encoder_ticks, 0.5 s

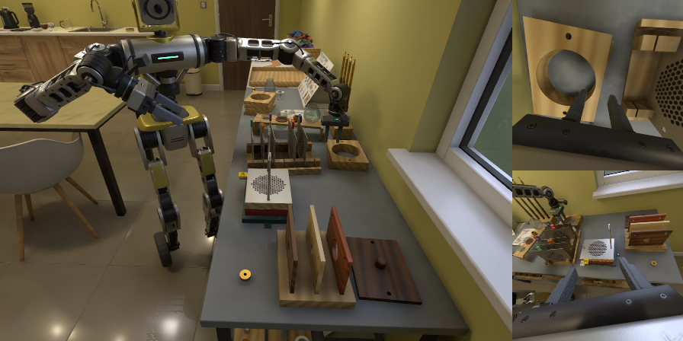R joints 72 43 -52 95 104 -69 -30, 514 -83 366, 21 77 -60, 97 -26 0, 75. L joints 89 68 -119 57 -73 65 -50, 427 578 92, 0 0 -100, -57 -82 0, 38. Torso joints 438. Base. Camera 1241 -235 653, -74 40 -55, 47 88 0
2866,2538,1451,3126,3228,1268,1712,75,3058,2821,693,2695,1217,2785,1483,38,438,0,0,2048

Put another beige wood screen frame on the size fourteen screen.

2866,2538,1451,3125,3228,1268,1711,75,3010,2795,700,2657,1248,2757,1485,38,438,0,0,2048
